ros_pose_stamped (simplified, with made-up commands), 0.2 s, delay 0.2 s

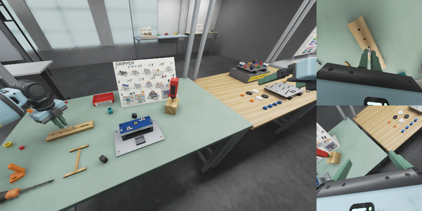R 517 -423 315, 71 -10 -70, -15 -99 0, 110. L 539 486 67, 0 0 -100, 96 -26 0, 10. Base. Head 0 40. Camera 191 0 489, 76 0 -64, 0 -100 0
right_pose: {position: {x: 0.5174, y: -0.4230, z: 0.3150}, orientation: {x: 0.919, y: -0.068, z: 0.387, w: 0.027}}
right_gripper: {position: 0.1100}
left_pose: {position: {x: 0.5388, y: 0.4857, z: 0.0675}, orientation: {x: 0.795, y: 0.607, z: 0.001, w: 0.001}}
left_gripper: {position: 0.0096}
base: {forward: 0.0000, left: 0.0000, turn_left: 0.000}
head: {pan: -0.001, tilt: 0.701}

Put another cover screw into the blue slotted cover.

right_pose: {position: {x: 0.5173, y: -0.4230, z: 0.3150}, orientation: {x: 0.919, y: -0.068, z: 0.387, w: 0.027}}
left_pose: {position: {x: 0.5389, y: 0.4857, z: 0.0875}, orientation: {x: 0.795, y: 0.607, z: 0.000, w: 0.001}}
left_gripper: {position: 0.0000}
base: {forward: 0.0001, left: 0.0001, turn_left: 0.000}
head: {pan: 0.001, tilt: 0.702}
